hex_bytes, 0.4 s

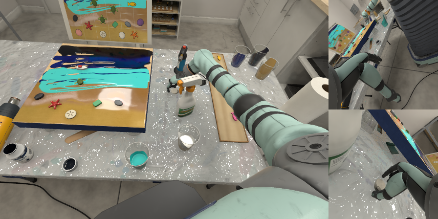R 81 596 517, -1 100 0, -100 -1 -4, 30, tips 13 10 104, 13 69 105, 5 36 62. L -563 510 -92, 6 100 -5, -66 0 -75, 81, tips 13 16 100, 18 -95 101, 3 -95 102. Base. Head -25 50. Camera 611, 4 83 56, 100 -5 0

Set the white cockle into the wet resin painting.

7C67FA80A802801872BBB7FD84C7FA8017B17F6800800800800800800800800800000800800800800800800800800800800800800800800
